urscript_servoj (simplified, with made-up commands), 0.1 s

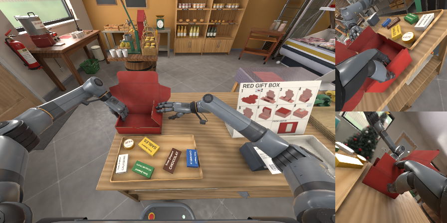R joints 37 47 -39 98 117 -47 -62, 558 -11 893, 7 57 -82, 10 81 57, 75, tips 18 42 121, 32 130 109, 6 138 115, -21 133 108. L joints 55 60 -60 57 -62 86 75, 571 283 870, -1 5 -100, 28 96 4, 5, tips 15 -42 124, 25 -67 123, 6 -59 128, -13 -56 121. Torso joints 625. Base. Head 0 46. Camera 130 0 1381, 70 0 -72, 0 -100 0
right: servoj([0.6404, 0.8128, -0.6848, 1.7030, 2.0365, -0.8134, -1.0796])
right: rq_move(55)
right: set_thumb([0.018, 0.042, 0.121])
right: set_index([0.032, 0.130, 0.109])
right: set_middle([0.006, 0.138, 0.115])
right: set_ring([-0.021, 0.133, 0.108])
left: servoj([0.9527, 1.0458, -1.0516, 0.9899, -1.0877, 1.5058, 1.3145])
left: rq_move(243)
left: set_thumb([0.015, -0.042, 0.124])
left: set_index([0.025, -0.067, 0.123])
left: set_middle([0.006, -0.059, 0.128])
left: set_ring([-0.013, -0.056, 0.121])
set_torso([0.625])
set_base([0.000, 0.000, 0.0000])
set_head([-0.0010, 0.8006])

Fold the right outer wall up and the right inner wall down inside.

right: servoj([0.6624, 0.7731, -0.7059, 1.6684, 2.0320, -0.8253, -1.0968])
right: set_thumb([0.018, 0.043, 0.122])
right: set_index([0.032, 0.133, 0.107])
right: set_middle([0.006, 0.139, 0.114])
right: set_ring([-0.020, 0.133, 0.107])
left: servoj([0.9545, 1.0463, -1.0527, 0.9930, -1.0897, 1.5044, 1.3216])
left: rq_move(255)
left: set_thumb([0.018, -0.076, 0.106])
left: set_index([0.026, -0.066, 0.123])
left: set_middle([0.006, -0.025, 0.106])
set_base([0.000, 0.000, 0.0001])
